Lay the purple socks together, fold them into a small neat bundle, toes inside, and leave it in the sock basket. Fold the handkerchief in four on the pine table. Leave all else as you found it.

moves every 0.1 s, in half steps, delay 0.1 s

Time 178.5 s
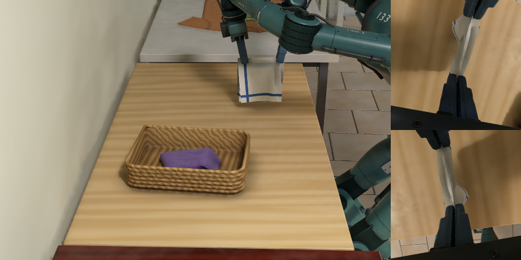C526 R554655672480598500499499600002e569608745 L530655672523597503500503400002e557614607

R527502518504500499500 L527502518504500499500
R527504518504500499500 L527502518
R527504518504500499500 L525504518504500499500
R527504518 L525506518
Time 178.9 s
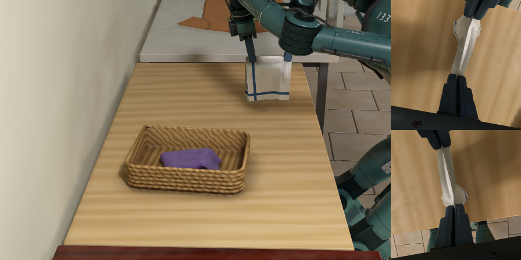C526 R560655676480598503499497600002e570607748 L536655676523597505499505400002e557615606

R523504514502500500500 L523506514502500502500
R520504513504500499500 L520504513502500502500
R516504509 L514502508502500500500
R511504506 L509502507
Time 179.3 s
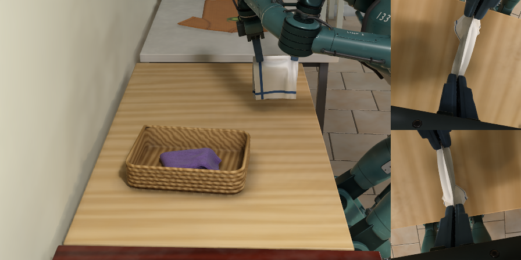C526 R565656679480598505499495600002e571607750 L541656679522597507499507400002e557616606

R507502505 L507502505502500500500
R505502503 L505502503
hold
hold
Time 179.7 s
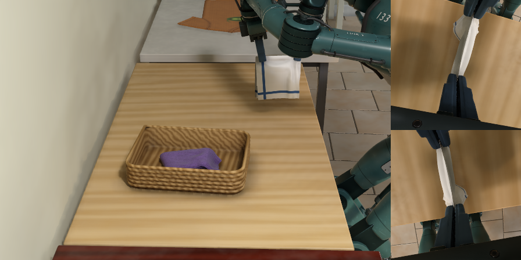C526 R567657680481598505499494600002e571607751 L543657680523597508499508400002e556616606

hold
hold
hold
hold
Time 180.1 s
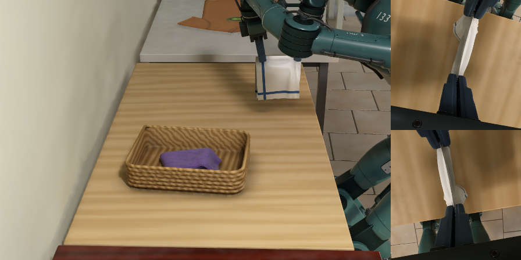C526 R567657680481598505499494600002e571607751 L543657680523597508499508400002e556616606

hold
hold
hold
hold
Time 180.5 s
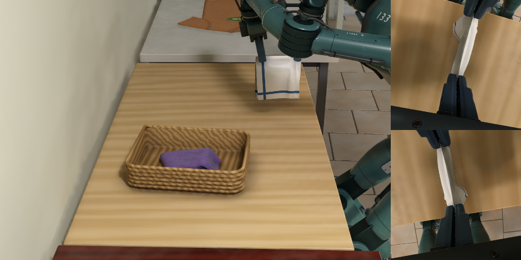C526 R567657680481598505499494600002e571607751 L543657680523597508499508400002e556616606

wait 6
R500502498 L500502498
R500504498502500500500 L500504498502500500500
R499506496 L499506496
R499510494504502501500 L501508494504500501500
R501512492504502501500 L501510492506500501500
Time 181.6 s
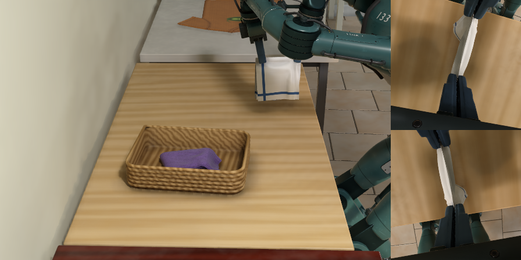C526 R567658680481598507499493600002e571607750 L543658680523597509499509400002e556617605

R500514490506500501500 L500512488506498499500e501502473
R498516488506500499500 L502512486506500499500e501506471
R500516486506500499500 L499514484508500501500e501510469
R499514484508500501500 L499516482508500501500e502516465
